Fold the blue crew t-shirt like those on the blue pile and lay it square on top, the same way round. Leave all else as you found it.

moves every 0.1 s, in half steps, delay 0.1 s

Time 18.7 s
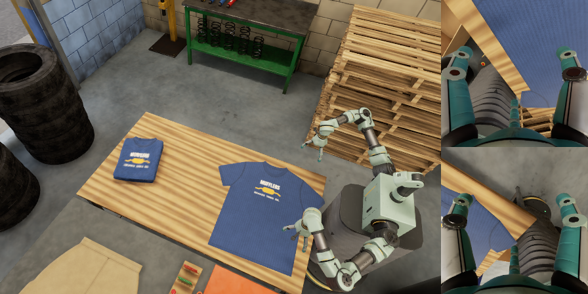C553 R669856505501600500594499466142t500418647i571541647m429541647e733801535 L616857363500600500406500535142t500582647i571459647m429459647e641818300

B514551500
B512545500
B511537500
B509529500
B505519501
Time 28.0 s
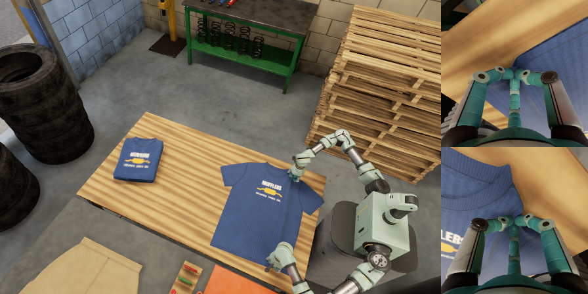C553 R646898485500600500594500466003t500490643i507505643m491504643e707822515 L595899344500600500406500535001t500509642i508496641m493497641e625841280

Ri476486480
Rm525486481
Ri476486481
hold
Rm524487481
Rt500519489
Rt500518489i477486482m524487482
hold
Rt500524484i471483474m530484474
Rt500525482i469482471m531483471
Rt500526482
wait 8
R499496503501500502500 L498494501501498502500
R495486504 L494484502
R491476505501500504500 L489474505501498504500
R489468504502500506500 L487466506502500506500
R489464504 L487462506502500506500
R489464504504500505500 L487462504502500506500
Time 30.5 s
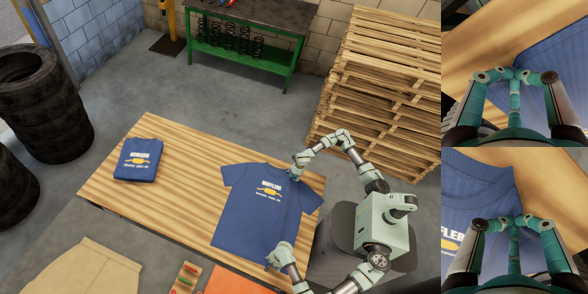C553 R644895486498600500594502466003t500490643i507505643m491504643e708820515 L593895345498600501406498534001t500509642i508496641m493497641e625839281

R487464504504500505500 L487464504502500506500
R487466504 L487464504502500506500
R487464504502500506500 L487464506
R487466506502500506500 L487464506502500506500
R489466505502500506500 L487464506
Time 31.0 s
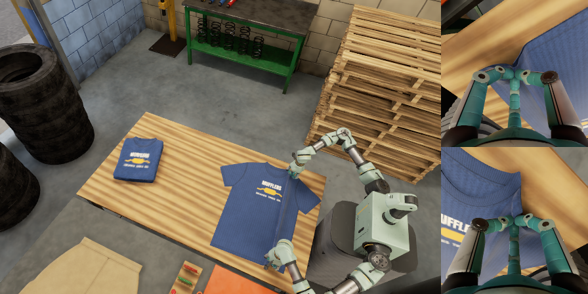C553 R641888487495600502594506466003t500490643i507505643m491504643e707817515 L590889346494600502406494534001t500509642i508496641m493497641e624835282

R489466505 L489466504502500506500
R492474502501500504500m532483471 L492474502
hold
hold
hold
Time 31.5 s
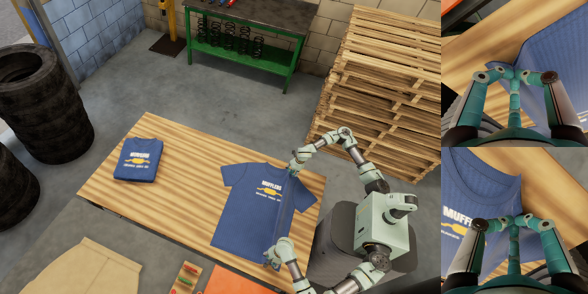C553 R639884487492600503594508466003t500490643i507505643m492504643e708816514 L587884347492600503406491534001t500509642i508496641m494497641e623833282

hold
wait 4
R489490505501500502500 L487490504501500502500
R474482512501500504500 L473482508502500506500
R463476516502500508500 L460476512502500508500
R457474517504500507500 L456474514502500508500
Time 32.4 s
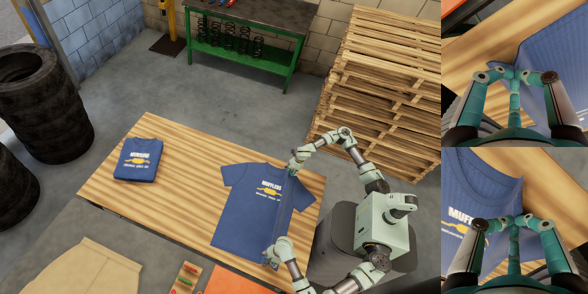C553 R636882489490599503593510466003t500490644i507505643m492504643e706815514 L584882348490599504406489534001t500509642i508496641m494497641e623832284

R457472517504500507500 L454472514502500508500
R457470517504500507500 L456472514502500508500
R457470517503498510500 L457472516503500510500
R457472517503500510500 L457472516503500510500
R456472520503500510500 L457472516503500510500
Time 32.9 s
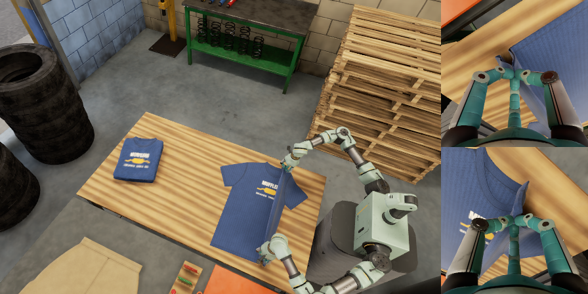C553 R625876493485599506593516466003t500490644i507505643m492504643e702813512 L574877351484599506407483533001t500509642i508496641m494497641e620830288

R455472518502500508500 L457472516502500508500
R455472518502500508500 L456474514502500508500
R457472517502500508500 L455472512502500508500
R457472517505500509500 L456472514503500510500
R459472517505500509500 L454470514503500510500
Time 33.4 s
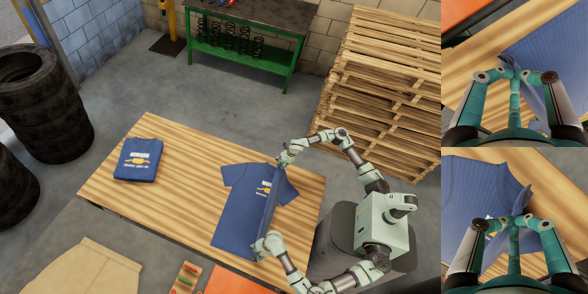C553 R617872496480598507592521467003t500490644i507505643m492504643e698811509 L565872354480598507408479533001t500509642i508496641m494497641e618827293

R457472517505500509500 L455470516503500510500t500477484
R459472517502500508500 L457472516502500508500
R471480513502500506500 L469480509
hold
hold
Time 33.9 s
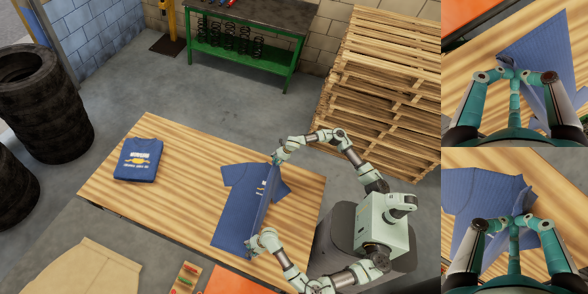C553 R609868499476597509591526467003t500490644i507505643m491504643e694810506 L557868357476597508409475533001t500509642i508496641m494497641e616825298

hold
R502496499 L502496499
hold
hold
R502496499 L502496499
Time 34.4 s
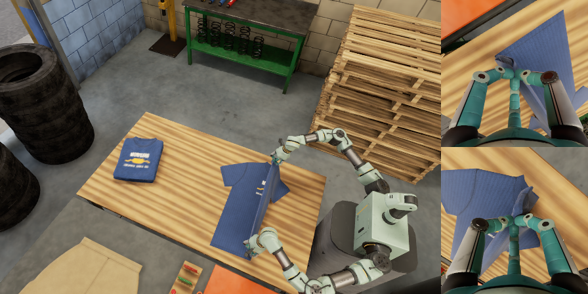C553 R609868499476597509591526467003t500490644i507505643m491504643e694810506 L557868357476597509409474533001t500509642i508496641m494497641e616825299

R504490499e494490495 L502488499e498496507
R504476499e494478495 L504476499e498484507
R504460499e494464495 L504460499e498468507
R502444499e492454496 L504446499e498454507
R502434499e492444494 L504436499e498444507
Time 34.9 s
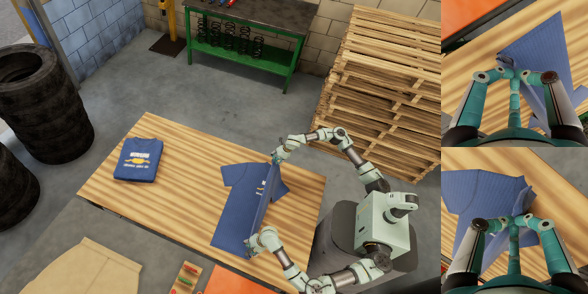C553 R609863499476597509591526467003t500490644i507505643m491504643e694805506 L557863357476597509409474533001t500509642i508496641m494497641e616821299

R502434499e492444496 L502436499e498442507
R502436499e492444496 L502436499e498442507
R504440499e492444496 L502438499e498444507
R502440499e492446496 L502440499e498444507
R504442499e492446496 L502442499e498446507
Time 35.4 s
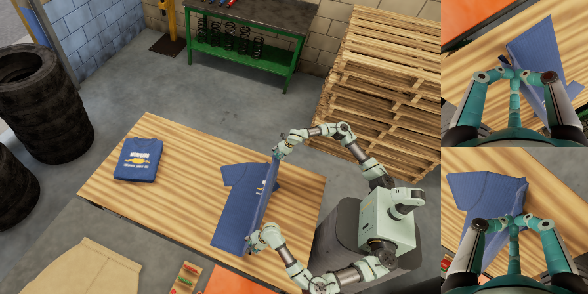C553 R609849499476597509591526467003t500490644i507505643m491504643e694794506 L557850357476597509409474533001t500509642i508496641m494497641e616809299

R504442499e492448496 L502442499e498446507
R504446499e492450496 L503444497e498450507
R502448499e492454496 L503448497e497452505
R502448499e492452496 L503446497e497452505
R502446499e492452496 L502446499e498450507
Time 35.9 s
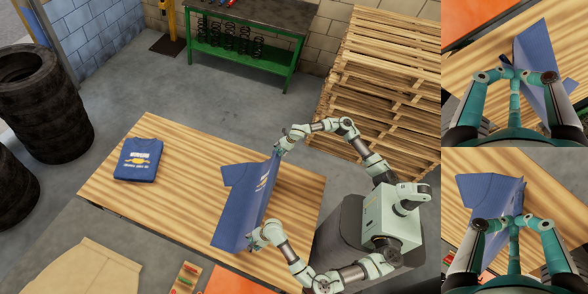C553 R609840499476597509591526467003t500490644i507505643m491504643e694783506 L557840357476597509409474533001t500509642i508496641m494497641e616799299

R504446499e492452496 L502446499e498450507
R504448499e492454496 L502448499e498452507
R504454501e493458498 L504454499e498456507
R503466501e491464499 L504464499e497464505
hold
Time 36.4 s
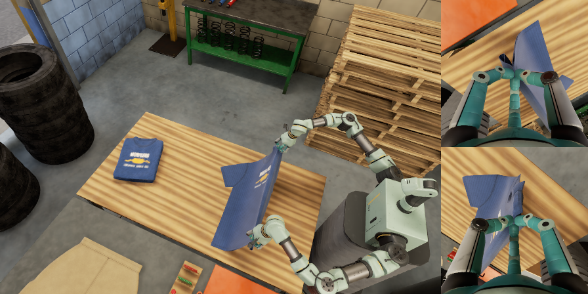C553 R609831499476597509591526467003t500490644i507505643m491504643e694774506 L557831357476597509409474533001t500509642i508496641m494497641e616789299

R502490499
hold
hold
R504494499
hold
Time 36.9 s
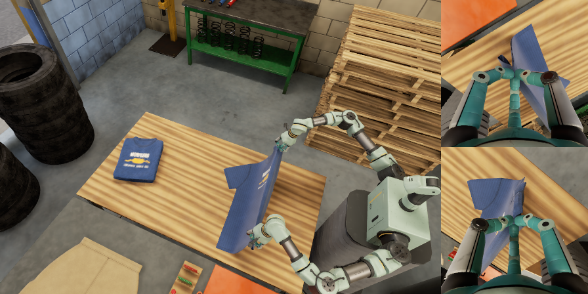C553 R609831499476597509591526467003t500490644i507505643m491504643e694772506 L557831357476597509409474533001t500509642i508496641m494497641e616788298

hold
L502496499
hold
hold
hold
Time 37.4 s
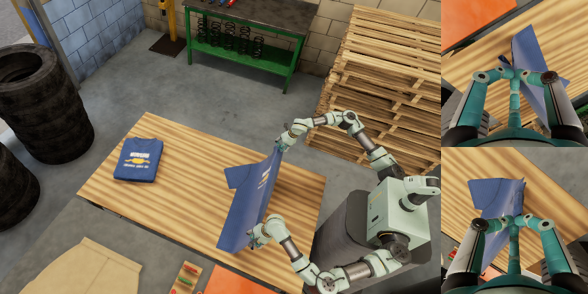C553 R609830499476597509591526467003t500490644i507505643m491504643e694772506 L557831357476597509409474533001t500509642i508496641m494497641e616788299

hold
hold
hold
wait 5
R510518497501500502500 L509518495501500504500
R515538495501500504500 L515540493502500506500
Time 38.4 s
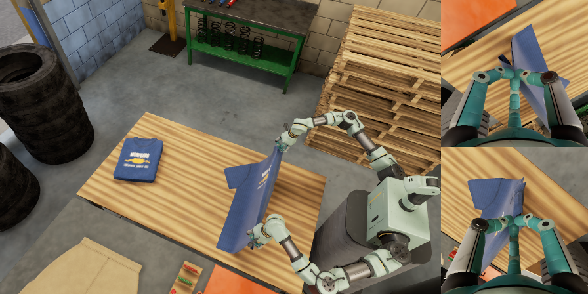C553 R609831499475597509591526467003t500490644i507505643m491504643e694772506 L557831357475597509409474533001t500509642i508496641m494497641e616788298

R521558493502500506500 L520558492502500508500
R525562492502500506500 L523562493
R532560488502500506500 L529560491502500506500
R538554486502500506500 L536554487502500506500
R543550484502500506500 L543550483502500508500
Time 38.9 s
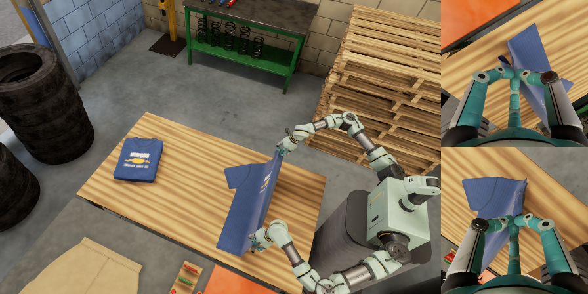C553 R614843497472595510590530468003t500490644i507504643m491504643e699779511 L561843355472595510410470533001t500509642i508496641m494497641e619797292

R547548483502500506500 L547548481502500508500
R549546483502500508500 L547546481
R548546481 L547546481502500506500
R547546481502500506500 L545546482504500505500
R545546482502500506500 L547548483504500505500
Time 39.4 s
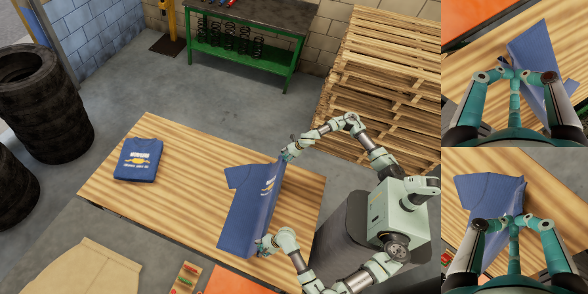C553 R623852494468594511588534468003t500490644i507504643m491504643e706785515 L570853352467594511412465532001t500509642i508496641m494497641e623803284

R545548482502500506500 L547546483502500506500
R547546483502500506500 L549546483502500506500
R548548481502500508500 L549546483502500508500
R550548480502500508500 L551548482502500508500
R552552480502500508500 L551550482502502508500
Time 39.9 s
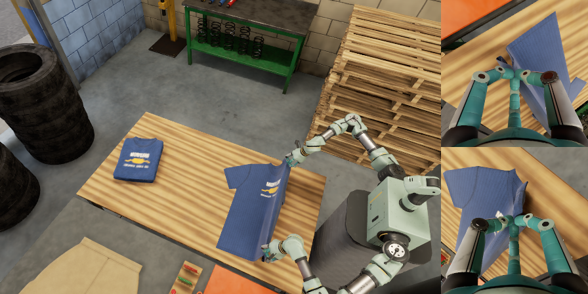C553 R631862491464592513587538468003t500490644i507504643m492504643e712791517 L579863349463592513413461531001t500509642i508496641m494497641e629809276

R553552481502500508500 L553550481502502508500
R553552481502500508500 L553550481504500507500
R553550481502500508500 L553550481504500507500
R552550480502500508500 L552552480
R552550480502500508500e522528504 L552552480502500506500
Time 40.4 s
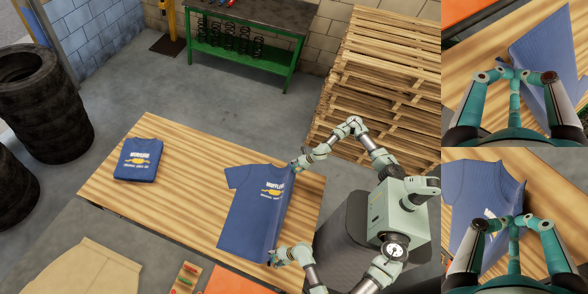C553 R641873487459590515585543469003t500490644i507504643m492504643e719797519 L589873346459590515416456531001t500509642i508496641m494497641e635814270

R552550480502500508500t500526481 L552552480502500508500
R551548482i469482471 L550548480502500508500
R540534486501500504500 L537534484
L522518491
hold
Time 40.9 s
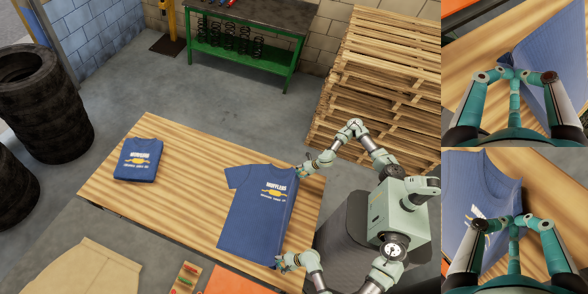C553 R649881484456588516583547470003t500490644i507504643m492504643e723802520 L597882342455588516417453530001t500509642i508496641m494497641e640818266

hold
hold
L502498499
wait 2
R515504495499500496500 L517504495499500496500
R529512491498500492500 L531510491498500492500
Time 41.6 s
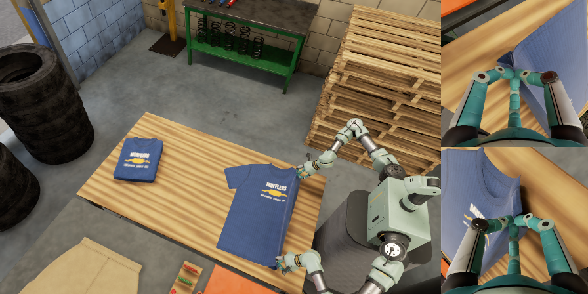C553 R650882484456588516583547470003t500490644i507504643m492504643e723802520 L597882342455588516417453530001t500509642i508496641m494497641e640818266

R540518486496500489500 L541516485496500489500
R543518484496500489500 L546518486496500487500
R543518484496500487500 L547520483496500487500
R543520484496500487500 L548520485496500487500
R543520484496500487500 L547520483496500487500
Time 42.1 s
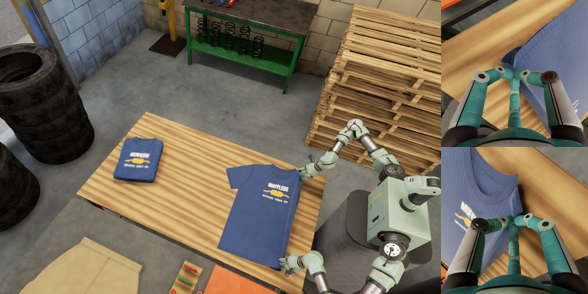C553 R657885482463592513586540469003t500490644i507504643m492504643e724804520 L605886340462592514414460531001t500509642i508496641m494497641e642818264

R543520484496500487500 L545518484496500487500
R543518484496500489500 L543518484496500487500
R540516486496500489500e500502500 L541516485496500489500
R538516486495500491500e502502499 L540516486496500489500
R538514488495500491500e502500499 L538514486495500491500
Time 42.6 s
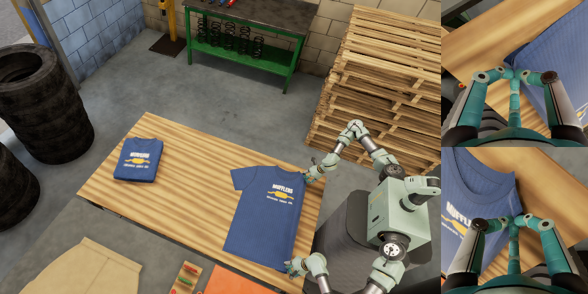C553 R665890479471595511589531468003t500490644i507504643m492504643e725805520 L614890337470595511411468532001t500509642i508496641m494497641e644818263

R538514488497500490500 L536514487495500491500
R538514486497500490500 L536514487495500491500
R538514486497500490500 L536514487496500489500
R537514484497500490500 L538514486496500489500
R536514487497500490500 L538516486497500490500
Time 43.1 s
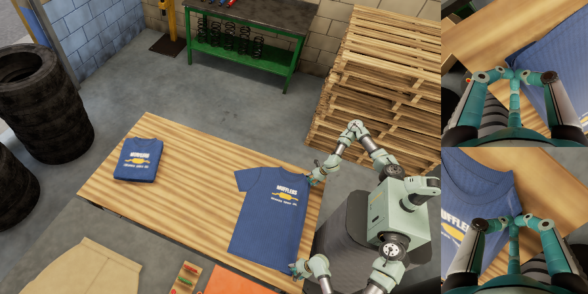C553 R672893476477597509591525467003t500490644i507504643m492504643e727806520 L621893334477597508409476533001t500509642i508496641m494497641e645819262

R534514487497500490500 L536514487497500490500
R527510492496500493500 L526510490
hold
hold
hold
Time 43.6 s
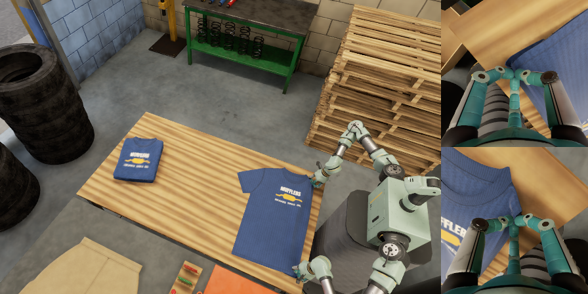C553 R677896474481598506592520466003t500490644i507504643m491504643e728807520 L626896332482598507408480534001t500509642i508496641m494497641e646820261

R502498499
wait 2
L502498499
Rt500526482m531483471 Li471516475
Rt500517489i478487482m522488482 Lt500486491i479511485m519510486
Rt500498498i499499497m503500497 Lt500504500i498500499m500499499
Rt500485502i514508503m487509503 Lt500517504i513492504m485491505
Rt500482503i517510504m484511504 Lt500518504i516490505m482489505
Rt500485504i517510505m484510505 Lt500514504i515491505m484490505
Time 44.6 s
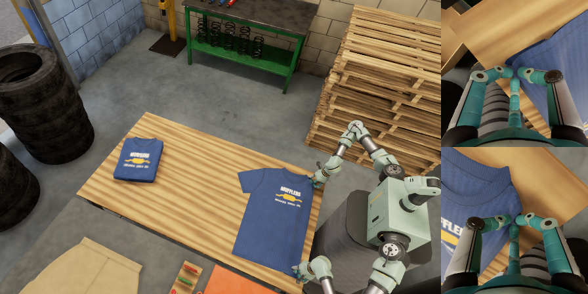C553 R678896474482598506592519466026t500477645i517510645m483510645e728807520 L626896332482598507408481533026t500523646i517490645m483490645e646820261

Rt500495502i508504502m493504502 Lt500505501i507496502m493495502
Ri502501500 Li502499500m499499500
Lt500499500
Ri499500500
hold
R504492499 L504492499
R506486498 L506486498
